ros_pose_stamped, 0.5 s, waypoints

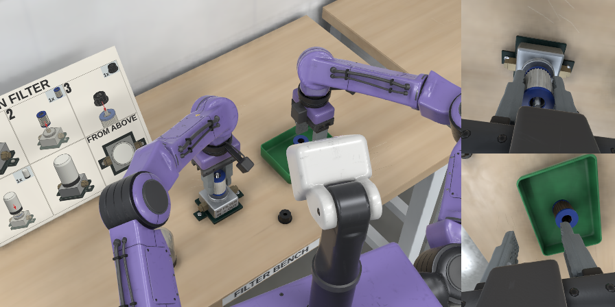R 564 -259 112, 0 0 -100, 100 9 0, 56. L 554 -28 81, 0 0 -100, 18 -98 0, 34. Base. Camera -368 321 1300, 61 -25 -75, -40 -92 -2
right_pose: {position: {x: 0.5637, y: -0.2590, z: 0.1123}, orientation: {x: -0.676, y: -0.737, z: 0.000, w: 0.000}}
right_gripper: {position: 0.0558}
left_pose: {position: {x: 0.5542, y: -0.0283, z: 0.0807}, orientation: {x: -0.996, y: -0.088, z: -0.001, w: 0.000}}
left_gripper: {position: 0.0343}
base: {forward: 0.0000, left: 0.0000, turn_left: 0.000}

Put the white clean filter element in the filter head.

right_pose: {position: {x: 0.5643, y: -0.2591, z: 0.1118}, orientation: {x: -0.676, y: -0.737, z: 0.000, w: 0.001}}
left_pose: {position: {x: 0.5544, y: -0.0284, z: 0.0727}, orientation: {x: -0.996, y: -0.088, z: -0.001, w: 0.000}}
left_gripper: {position: 0.0283}
base: {forward: 0.0000, left: 0.0000, turn_left: -0.001}
